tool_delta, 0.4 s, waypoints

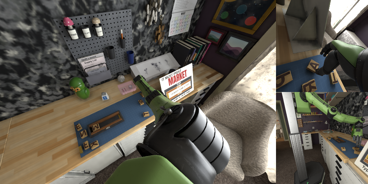R 109 728 551, 0 100 0, 96 0 -28, 58, tips 15 10 124, 24 83 125, 7 83 125, -10 40 66. Base. Head -48 50. Camera 1574, 0 77 64, 100 0 0

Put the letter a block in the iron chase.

R500502504500500500501t500500500i500500500m500500500r500500500 B500500500
